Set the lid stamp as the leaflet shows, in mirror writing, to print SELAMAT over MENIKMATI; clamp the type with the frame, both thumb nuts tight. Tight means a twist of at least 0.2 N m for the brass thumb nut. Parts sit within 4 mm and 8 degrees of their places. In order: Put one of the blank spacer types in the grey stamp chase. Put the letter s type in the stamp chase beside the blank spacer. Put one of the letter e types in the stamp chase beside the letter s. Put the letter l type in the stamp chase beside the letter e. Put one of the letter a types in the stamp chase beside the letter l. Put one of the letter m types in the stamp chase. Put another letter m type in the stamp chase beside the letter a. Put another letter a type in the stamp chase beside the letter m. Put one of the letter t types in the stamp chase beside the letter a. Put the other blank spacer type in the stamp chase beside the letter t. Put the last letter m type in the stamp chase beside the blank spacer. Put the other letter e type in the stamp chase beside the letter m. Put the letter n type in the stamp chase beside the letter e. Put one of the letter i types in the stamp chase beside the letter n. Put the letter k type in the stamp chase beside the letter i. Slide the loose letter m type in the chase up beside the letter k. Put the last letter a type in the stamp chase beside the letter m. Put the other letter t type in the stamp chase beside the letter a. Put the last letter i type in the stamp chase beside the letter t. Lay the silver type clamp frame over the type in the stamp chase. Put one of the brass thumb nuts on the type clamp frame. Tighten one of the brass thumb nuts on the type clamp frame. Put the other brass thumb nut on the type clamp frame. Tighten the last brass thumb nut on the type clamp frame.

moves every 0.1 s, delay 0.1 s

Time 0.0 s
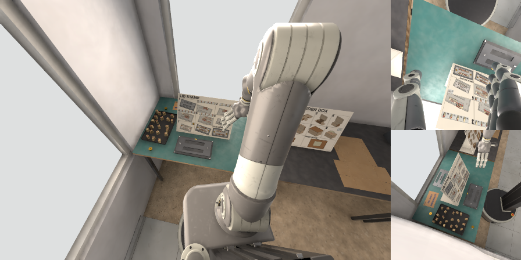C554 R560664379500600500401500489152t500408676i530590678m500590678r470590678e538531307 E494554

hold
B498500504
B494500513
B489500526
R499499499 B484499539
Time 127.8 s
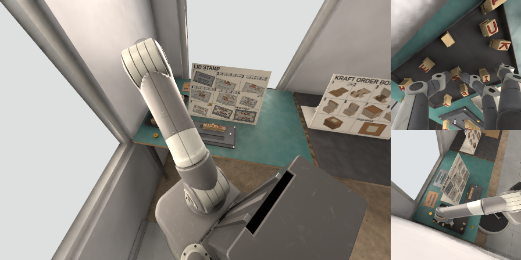C554 R453659415509599489576500565020t500477676i530594676m500520678r470596676e467550335 E458554

hold
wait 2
R500500500t500505498m500492497
R500501500500499500500t500501500m500499500
R500500500t500498500m500501500
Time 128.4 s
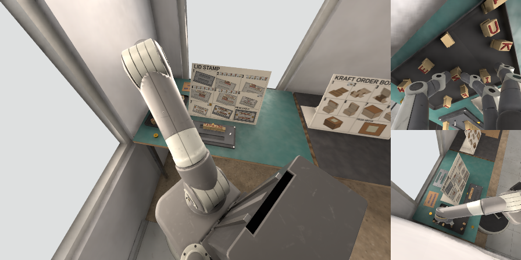C554 R453659415509599490576500566021t500476676i530594676m500521678r470596676e467550335 E458554

R500499500500500500500t500497500m500503500
R500499500t500496500m500503500
R500497500t500496500m500504500
R500490500i500510495r500510495
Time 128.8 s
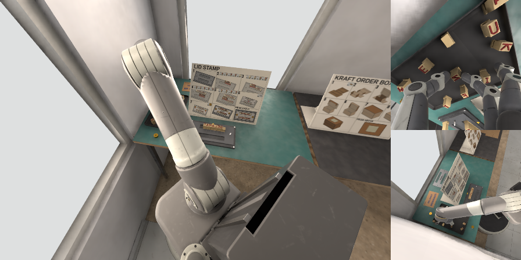C554 R453659415509599490576500565028t500473676i530594676m500525679r470596676e467549335 E458554

R500484500i500517491r500518489
R500479500501499500500i500517491r500519488
R499478501501498501500i500516490r500518488
R496485503503495503500i500514490r500513491
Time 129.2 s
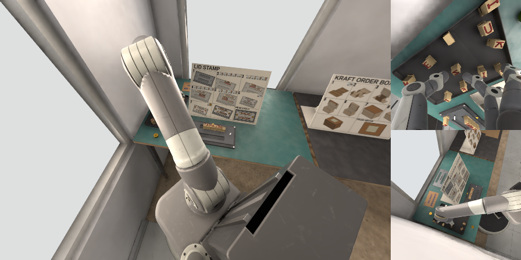C554 R452650415509599491575499567032t500471676i530613666m500526679r470616664e469546332 E458554

R493493505505491506500i500511491r500508494
R489498507507487509500r500503497
R487499509509484511500
R486500510510481513500i500505496r500501498
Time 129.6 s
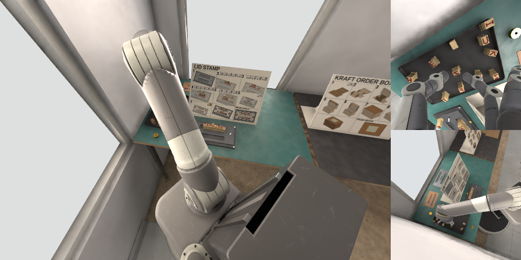C554 R448648419497600502561500580032t500471676i530620661m500526679r470622660e474542329 E458554

R485500511510480515500i500505496r500504496
R486500512508481516500r500503497
R486501512506482516500r500503497
R488502511505484514500
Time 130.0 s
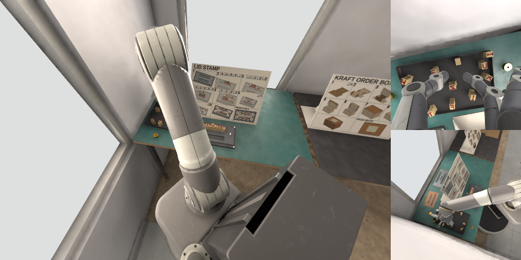C554 R441648423476597509537501593032t500471676i530624658m500526679r470620661e483540332 E458554

R491503508504488511500r500503497
R494506505502492508500r500503497
R497507503501495505500r500503497
R499505502r500503497
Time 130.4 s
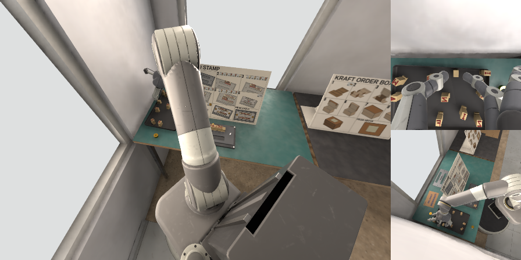C554 R437650426462592508521501598032t500471676i530623658m500526679r470618663e487542336 E458554

Rr500503497
R499500499r500504496
hold
Rr500506495
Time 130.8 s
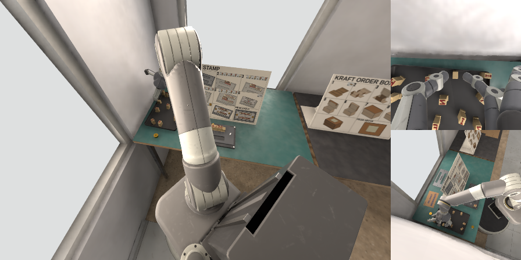C554 R437651426460592508520501598032t500471676i530623658m500526679r470615665e488542336 E458554

hold
hold
R501506500t500502499m500497499r500508493
R502513499501501501500t500505499i500499500m500492498r500505495
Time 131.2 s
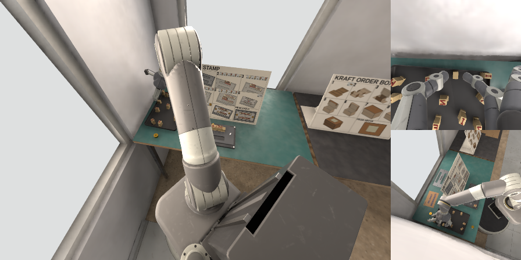C554 R437651426460591508520501598032t500471676i530623658m500526679r470618663e488543337 E458554

R501518499t500501499i500501499m500498499r500506495
R501518499t500504499i500501499m500494498r500503497
R501515500t500502501i500504496m500500501r500505496
R501511500t500502500i500503497m500497500r500503497
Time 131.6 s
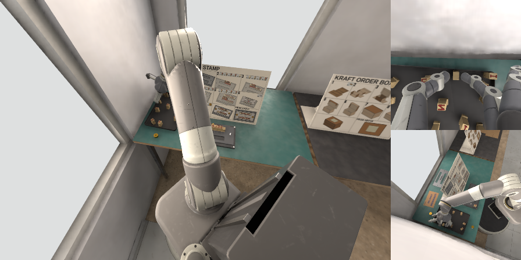C554 R438660426460591509521500598022t500475675i530621660m500520677r470621660e488544339 E458554

R500505500t500505499i500499500m500492498r500499500
Rt500501500i500503497m500501500r500504496
Ri500503497r500503497
Ri500504497m500506502r500503497
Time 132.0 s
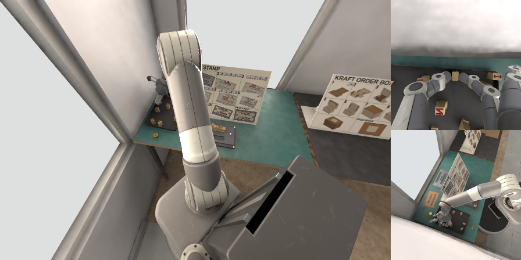C554 R438661426460591509521500598017t500477675i530617663m500518676r470619662e488545340 E458554

Rt500502501i500507494m500498501r500506495
R500501500t500504501
hold
Rt500505500i500503497m500495500
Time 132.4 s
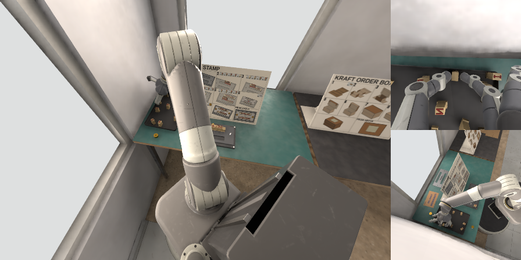C554 R438661426460591509521500598016t500479676i530622660m500518678r470623659e488545340 E458554

R500499500t500506500m500495500
Rt500502499m500499499
R500497500t500504498i500501499m500494497r500499501
R500490499t500507496i500498501m500488494r500495504
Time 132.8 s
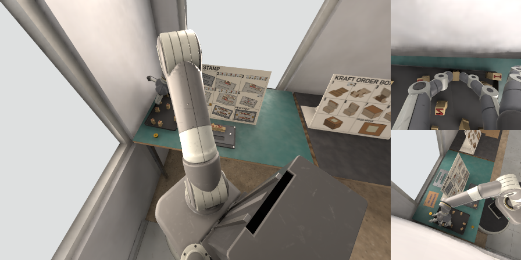C554 R438661426460591509521500598013t500481676i530621660m500518678r470624657e488545339 E458554

R500482499t500509496i500494505m500485494r500491508
R500476498i500493506
R500474495i500494504r500492506
R501481484i500495503r500492506
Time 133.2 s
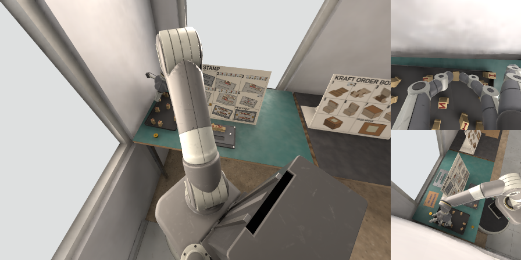C554 R437652425460591509521500598011t500482675i530613667m500516677r470616664e488541335 E458554

R501491471500502500500i500495503r500492505
R502497456500505500500i500493504r500493505
R504499444500509499500i500492505
R510499438500516499500i500493504r500495503
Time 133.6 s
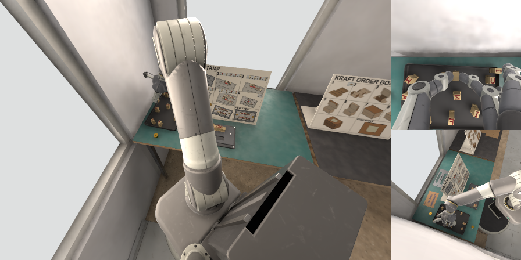C554 R439649407461591513529499596011t500482675i530605672m500516677r470607671e491531319 E458554

R515500439500522500500i500495503r500500499
R517500453499522500500
R516500471499520500500i500498501r500498501
R515501481499518499500r500493504
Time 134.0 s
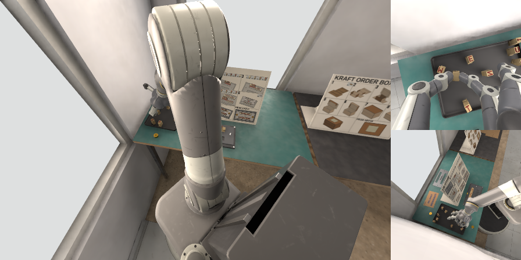C554 R445648388466591524555499583010t500482675i530600675m500516677r470606671e497523298 E458554

R514500481499517499500
R514500481500518499500
R515500484500518499500i500499500
R517500488500518499500
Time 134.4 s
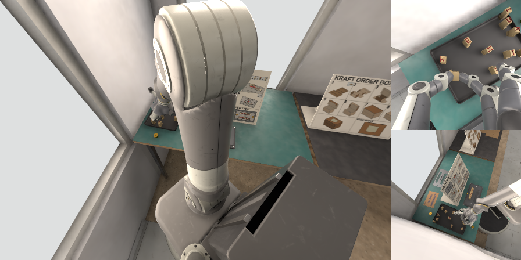C554 R452649379474591532576499565010t500482675i530599675m500516677r470599675e502521288 E458554

R519500490500519499500
R519500491500520499500i500497501r500499500
R520500492500519500500
R522501492500520500500e502500486
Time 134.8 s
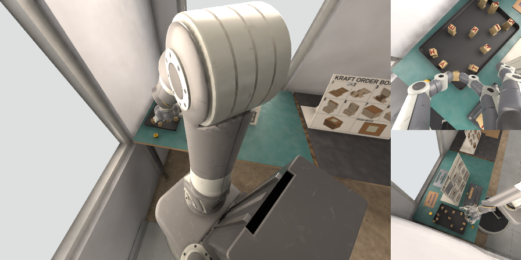C554 R462649375486591539593499537010t500482675i530596676m500516677r470598675e506521281 E458554

R532500494500525499500r500497501
R545500496499532498500
R552500498500531499500
R559500503500524499500
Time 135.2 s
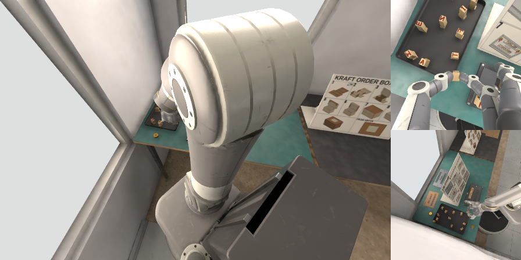C554 R477648373501591541600498502010t500482675i530595676m500516677r470595676e507521276 E458554

R565499507500517499500
R568500508
R569500508500503499500
R569500506
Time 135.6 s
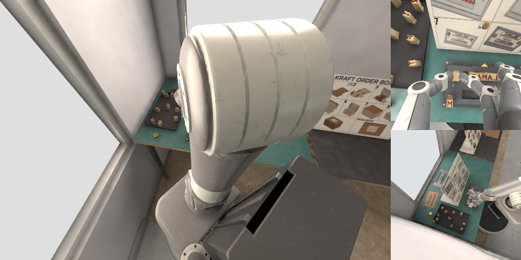C554 R506649376509591540598498482010t500482675i530595676m500516677r470595676e509521274 E458554

R568500503
R568500497
R563500490
R552500484
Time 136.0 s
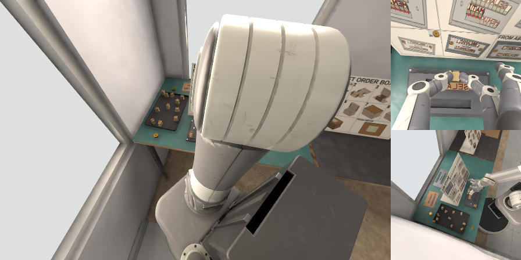C554 R535649376509591540598498481010t500482675i530595676m500516677r470595676e513521275 E458554

R538503483
R523511487
R512517492
R504517497
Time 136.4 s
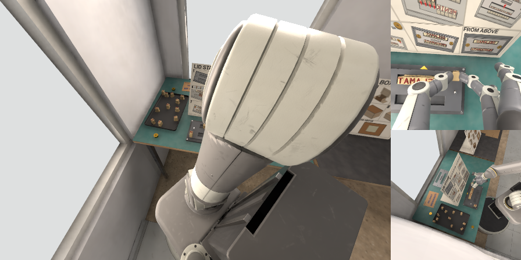C554 R549652369510591540598498481010t500482675i530595676m500516677r470595676e514521276 E458554

R501513499
R501507500
R501502500500500500500
R500500500
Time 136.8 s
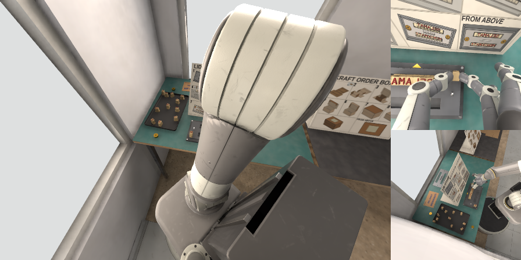C554 R550656369510591540598497481010t500482675i530595676m500516677r470595676e514521280 E458554

hold
hold
hold
R499501500499501499500
R498502500498502499500
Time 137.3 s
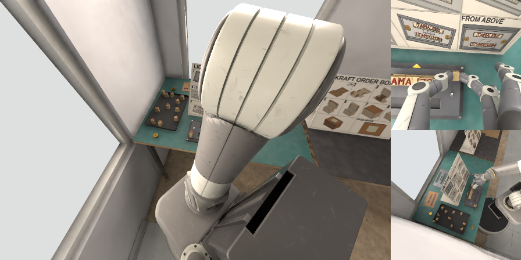C554 R550656369510591540598497481010t500482675i530595676m500516677r470595676e514521280 E458554

R499502500
R500502500
hold
R500501500
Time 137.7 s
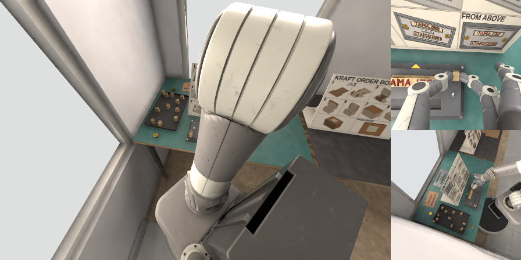C554 R549657369512592538598496480010t500482675i530595676m500516677r470595676e513521282 E458554

hold
hold
hold
Rt500504499m500493498
R500501500t500501500m500499500
